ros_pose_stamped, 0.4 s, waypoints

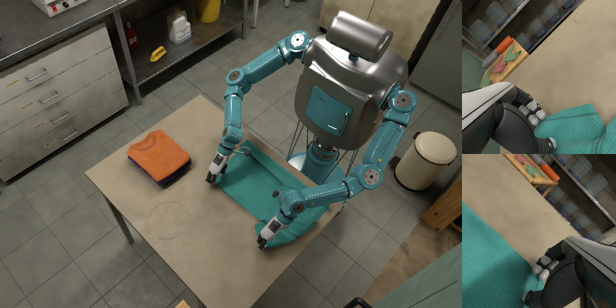R 627 -177 19, 0 0 -100, 100 5 0, 30, tips 15 24 124, 21 69 125, 4 69 125. L 689 159 20, 0 0 -100, -100 1 0, 34, tips 15 -22 124, 21 -71 126, 4 -71 125. Base. Camera 1204 417 1381, -43 -39 -82, -70 72 2
right_pose: {position: {x: 0.6273, y: -0.1765, z: 0.0189}, orientation: {x: 0.690, y: 0.724, z: 0.000, w: 0.002}}
right_gripper: {position: 0.0301}
right_thumb: {thumb_x: 0.0150, thumb_y: 0.0242, thumb_z: 0.1244}
right_index: {index_x: 0.0206, index_y: 0.0693, index_z: 0.1254}
right_middle: {middle_x: 0.0044, middle_y: 0.0693, middle_z: 0.1251}
left_pose: {position: {x: 0.6889, y: 0.1585, z: 0.0202}, orientation: {x: -0.704, y: 0.710, z: -0.001, w: 0.002}}
left_gripper: {position: 0.0339}
left_thumb: {thumb_x: 0.0153, thumb_y: -0.0222, thumb_z: 0.1242}
left_index: {index_x: 0.0209, index_y: -0.0710, index_z: 0.1257}
left_middle: {middle_x: 0.0040, middle_y: -0.0711, middle_z: 0.1251}
base: {forward: 0.0000, left: 0.0000, turn_left: 0.000}

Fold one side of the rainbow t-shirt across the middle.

right_pose: {position: {x: 0.6269, y: -0.1771, z: 0.0132}, orientation: {x: 0.690, y: 0.724, z: 0.000, w: 0.002}}
right_thumb: {thumb_x: 0.0152, thumb_y: 0.0246, thumb_z: 0.1248}
right_index: {index_x: 0.0207, index_y: 0.0700, index_z: 0.1254}
right_middle: {middle_x: 0.0043, middle_y: 0.0697, middle_z: 0.1251}
left_pose: {position: {x: 0.6887, y: 0.1584, z: 0.0137}, orientation: {x: -0.704, y: 0.710, z: -0.001, w: 0.002}}
left_gripper: {position: 0.0336}
left_thumb: {thumb_x: 0.0154, thumb_y: -0.0219, thumb_z: 0.1242}
left_index: {index_x: 0.0216, index_y: -0.0710, index_z: 0.1249}
left_middle: {middle_x: 0.0039, middle_y: -0.0713, middle_z: 0.1251}
base: {forward: 0.0000, left: -0.0003, turn_left: 0.000}
